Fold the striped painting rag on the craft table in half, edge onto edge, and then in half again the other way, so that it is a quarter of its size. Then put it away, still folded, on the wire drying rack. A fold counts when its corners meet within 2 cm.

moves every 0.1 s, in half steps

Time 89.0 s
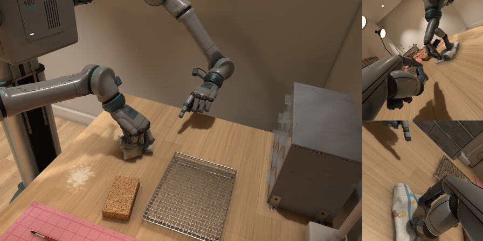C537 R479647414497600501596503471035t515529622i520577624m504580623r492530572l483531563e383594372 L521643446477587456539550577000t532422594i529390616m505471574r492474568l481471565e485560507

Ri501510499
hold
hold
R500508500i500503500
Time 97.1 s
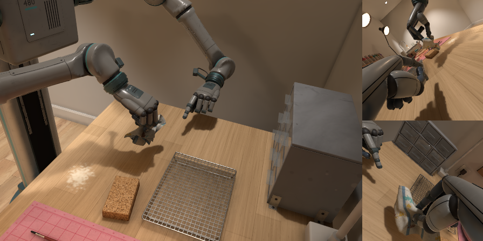C537 R487625405512599497595488471001t516534623i521553621m504548618r492530572l483531563e382587370 L524642445479587455535550579000t532422594i529390616m505471574r492474568l481471565e485559507

R541488439493500479500e489502497 L530492479499480499500
R545488438493500479500e490504499 L531490477500478500500
R548490435494500477500e492506500 L532490476500476500500
R549496430493500476500 L534492472500474500500
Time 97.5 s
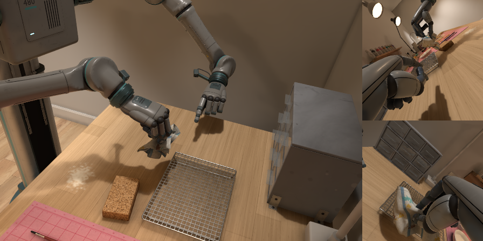C537 R499622389529595491591470472001t516535623i521553621m504548618r492530572l483531563e380588369 L532640439488587452520550584000t532422594i529390616m505471574r492474568l481471565e485558506

R548500429493500476500 L534494469499474499500
R548506432493500476500 L534496466499472499500
R551512438494500477500 L535498462501472499500
R553522449496500482500 L537498457501470499500
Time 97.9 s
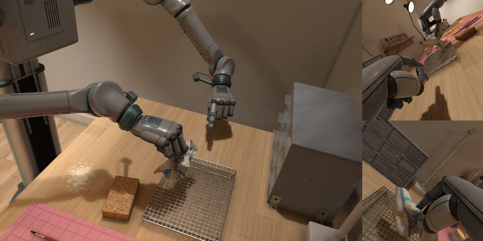C537 R510623374544589487585454474001t516535623i521553621m504548618r492530572l483531563e382590370 L540639431498587450502550587000t532422594i529390616m505471574r492474568l481471565e484558504

R554530460496502487500 L537498455499468499500
R551530474 L531498460499472499500
R548526483499500496500e541518524 L524500470499480499500
R544518487 L515500482500488497500
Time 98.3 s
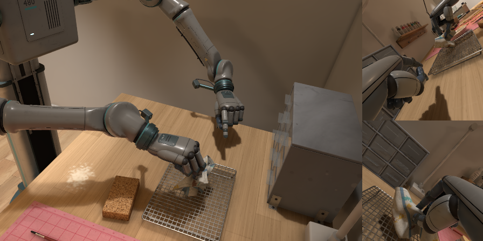C537 R521630368547587485583450475001t516535623i521553621m504548618r492530572l483531563e390593375 L546639424507586450487550585000t532422594i529390616m505471574r492474568l481471565e483559500

R538514490 L507500490501492499500
R523504494
hold
hold
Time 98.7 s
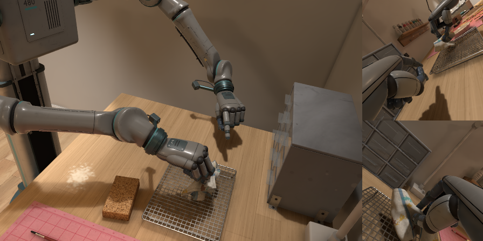C537 R525630367548587485583450475001t516535623i521553621m504548618r492530572l483531563e395593377 L547639423509587451485550585000t532422594i529390616m505471574r492474568l481471565e483559500

R500500500
hold
R501502501
R499510501504500507500
R497518503506500517500
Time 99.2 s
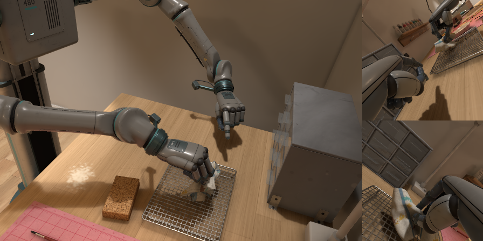C537 R525632367545588486585453474001t516535623i521553621m504548618r492530572l483531563e396592377 L547639423509587451485550585000t532422594i529390616m505471574r492474568l481471565e483559500

R496522501507500524500
R493524504509500528500
R490522504509500528500
R487520504509500528500
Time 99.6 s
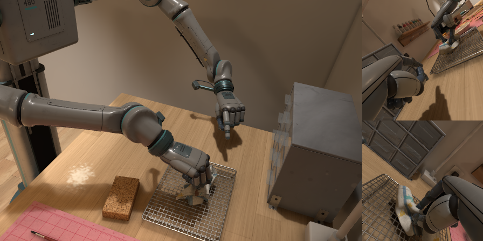C537 R522637368526596492592473471001t516535623i521553621m504548618r492530572l483531563e400587378 L547639423509587451485550585000t532422594i529390616m505471574r492474568l481471565e483559500

R489516503509500531500
R492516503509498531500
R497508503506498520500
R499502501503500508500
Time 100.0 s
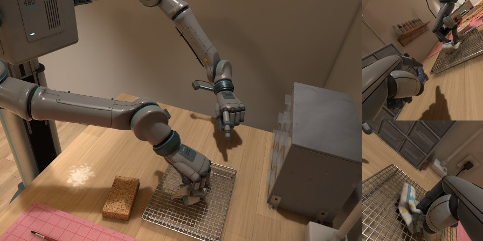C537 R520640369509600498595491471001t516535623i521553621m504548618r492530572l483531563e406584381 L547639423509587451485550585000t532422594i529390616m505471574r492474568l481471565e483559500

R500500500
hold
hold
R506500497499500496500
R513498496497500494500
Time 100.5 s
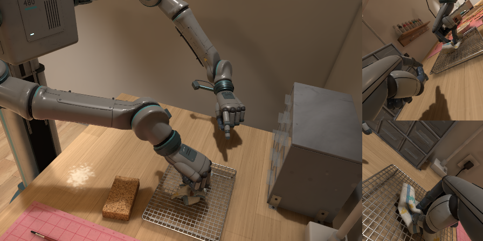C537 R520640369510600497595490471001t516535623i521553621m504548618r492530572l483531563e406584382 L547639423509587451485550585000t532422594i529390616m505471574r492474568l481471565e483559500

R517498494497500494500
R518498496497500494500e509508511
R517498494499500493500
R517500494499500493500
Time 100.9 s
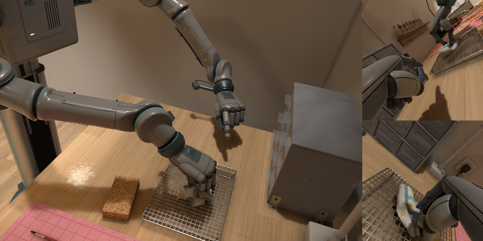C537 R524639368514599496595486471001t516535623i521553621m504548618r492530572l483531563e409585384 L547639423509587451485550585000t532422594i529390616m505471574r492474568l481471565e483559500

R517498491
R514500494499500496500
R510500499
hold
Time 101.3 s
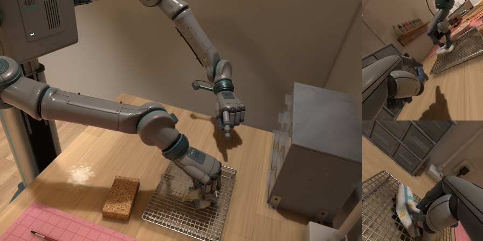C537 R527639366517598495594483471001t516535623i521553621m504548618r492530572l483531563e411585386 L547639423509587451485550585000t532422594i529390616m505471574r492474568l481471565e483559500

hold
hold
R500500500500502506500
R497502500503502514500
R496504501506500517500
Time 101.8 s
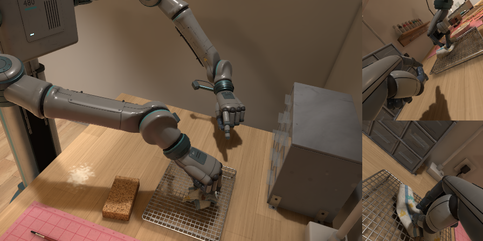C537 R527639366512599496595487470001t516535623i521553621m504548618r492530572l483531563e413584388 L547639423509587451485550585000t532422594i529390616m505471574r492474568l481471565e483559500

R494506503506500517500
R494504503504500516500
R496504501503500517500
R497506500503500514500
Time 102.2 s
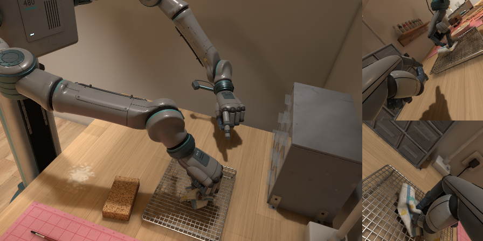C537 R525640367500600499595500470001t516535623i521553621m504548618r492530572l483531563e418582393 L547639423509587451485550585000t532422594i529390616m505471574r492474568l481471565e483559500

R497508503503500508500
R499508501
R500500497500500500500
hold
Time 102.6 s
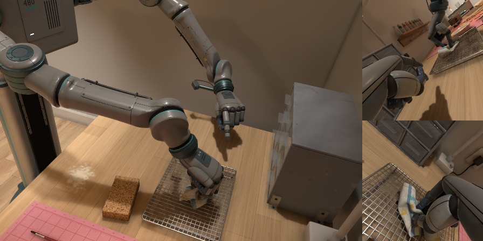C537 R525641367497600501595504470001t517535623i521553621m504548618r492530572l483531563e421581396 L547639423509587451485550585000t532422594i529390616m505471574r492474568l481471565e483559500

hold
hold
hold
hold
R499502501i500508502m500510505
